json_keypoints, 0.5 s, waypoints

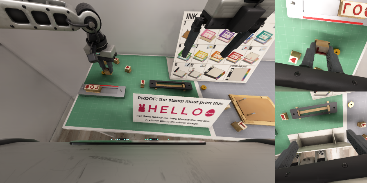R 349 -202 245, 0 0 -100, 0 -100 0, 110. L 434 148 87, -1 0 -100, 20 98 0, 25. Base. Head 0 59. Camera 108 0 418, 52 0 -86, 0 -100 0
{"right": {"points": [349.2, -202.1, 364.5, 349.3, -137.0, 244.6, 349.3, -267.0, 244.5]}, "left": {"points": [435.1, 147.3, 207.3, 438.9, 169.7, 87.3, 429.9, 125.4, 87.3]}, "base": [0.0, 0.0, 0.000], "head": [0.001, 1.029]}

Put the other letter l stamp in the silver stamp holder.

{"right": {"points": [349.5, -202.5, 364.8, 349.6, -137.5, 244.8, 349.6, -267.5, 244.8]}, "left": {"points": [429.4, 148.4, 207.3, 434.7, 168.1, 87.3, 423.0, 129.4, 87.3]}, "base": [-0.2, 0.0, 0.000]}
